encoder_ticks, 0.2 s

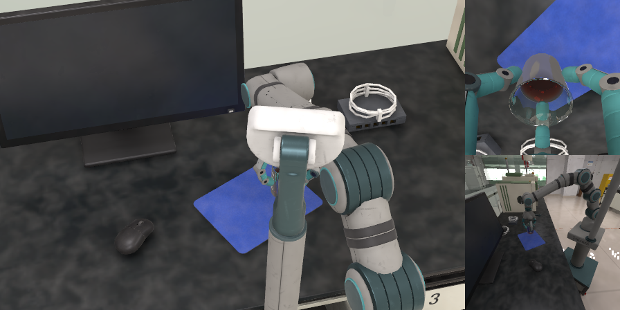R joints -52 28 7 80 0 65 -38, 451 450 942, 0 0 -100, 0 100 0, 63, tips 0 -43 178, 36 21 179, -33 19 178. Camera -666 -102 2312, 58 37 -73, 53 -85 0
1451,2366,2130,2959,2050,2784,1620,63,0,-43,178,36,21,179,-33,19,178

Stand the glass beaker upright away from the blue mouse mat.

1504,2369,2131,2953,2048,2787,1568,48,0,-19,169,6,2,162,-4,3,162
